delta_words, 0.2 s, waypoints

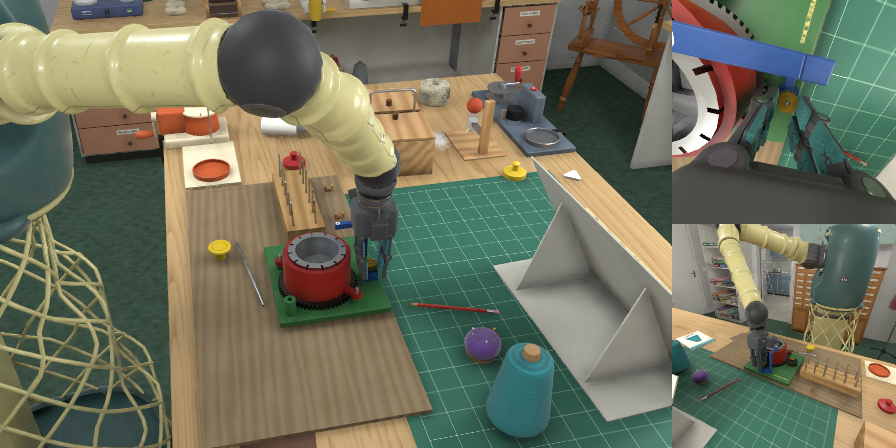R 75 847 1042, 0 100 0, 99 0 17, 24. Base. Camera 919, 0 58 81, 100 0 0

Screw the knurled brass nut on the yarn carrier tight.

R left 3 cw 7 close 5 B501500500
